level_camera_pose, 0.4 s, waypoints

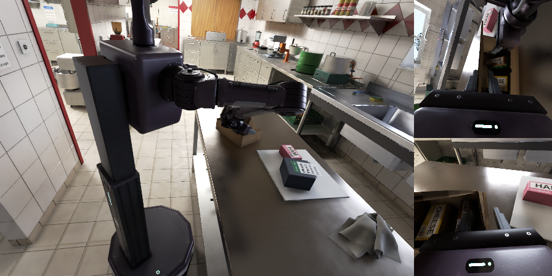R 279 509 904, 71 51 49, 56 2 -83, 49. L 156 406 988, 84 54 -9, -53 77 -35, 23. Base. Camera 604, 5 54 84, 100 -8 0
R570627476571551549556502417049 L539601497584554491447577465023 B500500500

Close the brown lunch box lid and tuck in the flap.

R570627476571551549556502417100 L539602497584554491447577465017
